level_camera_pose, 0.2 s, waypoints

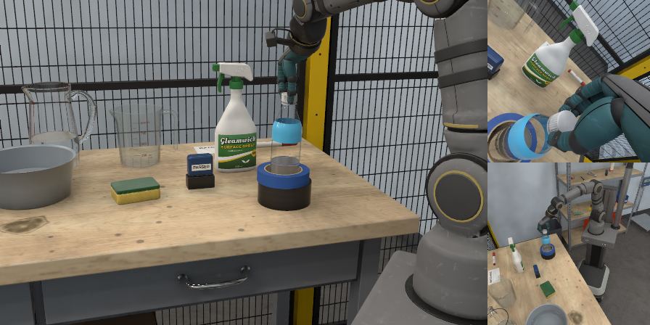R 92 206 1081, 0 100 0, -20 0 98, 24, tips 12 19 105, 18 55 105, 3 57 106. Camera 436, 0 31 95, 100 -1 0
R523552520500600500480500598024t500500500i500500500m500500500

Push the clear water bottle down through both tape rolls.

R523555520500600500480500598010t502521494i500487496m500492497
